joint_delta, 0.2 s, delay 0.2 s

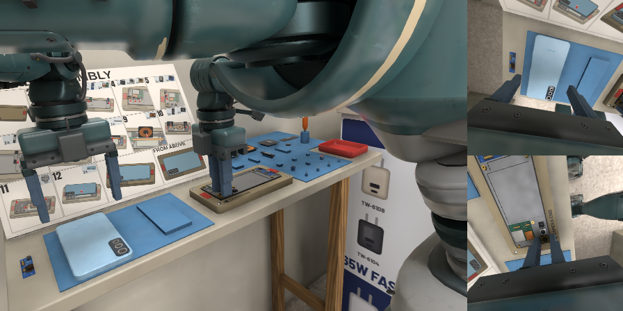R joints 75 -3 -89 95 -105 93 6, 330 106 35, 0 0 -100, -100 -1 0, 18. L joints 86 79 -92 122 -94 86 43, 362 341 74, 0 0 -100, 1 -100 0, 92. Torso joints 381. Base. Camera -116 395 271, 77 -56 -31, -60 -80 -6

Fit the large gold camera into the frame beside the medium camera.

R500500500500500500500490
